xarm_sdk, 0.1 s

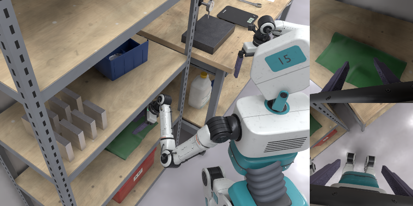R 304 14 996, 0 0 -100, 0 -100 0, 128. L 405 546 588, 10 58 -81, 99 -15 1, 76. Camera -709 681 1949, 68 -15 -72, -18 -98 3
right.set_servo_cartesian([304.3, 14.5, 995.9, -179.9, 0.0, 0.0])
right.set_gripper_position(850)
left.set_servo_cartesian([404.8, 545.8, 587.9, 179.0, -36.0, 82.1])
left.set_gripper_position(505)

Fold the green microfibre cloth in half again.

right.set_servo_cartesian([304.4, 14.5, 995.8, -179.9, 0.0, 0.0])
left.set_servo_cartesian([417.1, 524.0, 592.5, 179.0, -37.6, 73.7])
left.set_gripper_position(478)
